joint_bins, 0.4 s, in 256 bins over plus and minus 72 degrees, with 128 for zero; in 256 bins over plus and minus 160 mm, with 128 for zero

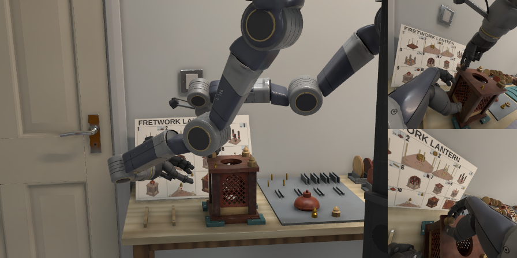R joints -34 53 -23 38 -17 -100 106, 539 52 187, 0 0 -100, 50 -86 0, 21, tips 16 28 124, 24 65 125, 6 63 125, -10 43 56, -22 42 51. L joints 22 38 8 24 65 -93 -60, 502 166 144, -35 -80 -49, -84 51 -22, 51, tips 15 -14 125, 24 -80 126, 6 -80 126, -10 -40 66, -21 -39 59. Torso joints 771. Base. Camera -662 887 581, 82 -53 -21, -54 -84 -3

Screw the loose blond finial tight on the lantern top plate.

156 101 109 178 136 159 55 89 128 124 128 128 133 128 128 134 128 128 126 133 128 126 132 128 128 128 127 128 128 128 136 128 128 128 128 128 128 128 128 128 128 128 128 128 128 128 128 128 128 128
